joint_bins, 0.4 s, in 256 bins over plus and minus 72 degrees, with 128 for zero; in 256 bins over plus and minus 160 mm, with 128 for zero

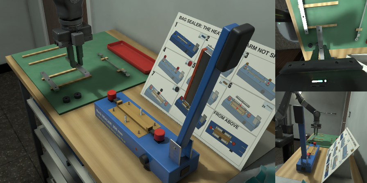R joints -105 36 89 -1 55 102, -3 483 121, 1 0 -100, -7 100 0, 15. Torso joints 472. Base. Camera 816 198 571, -70 45 -55, 53 85 1

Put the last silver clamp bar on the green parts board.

110 130 131 128 123 146 14 128 128 128 128
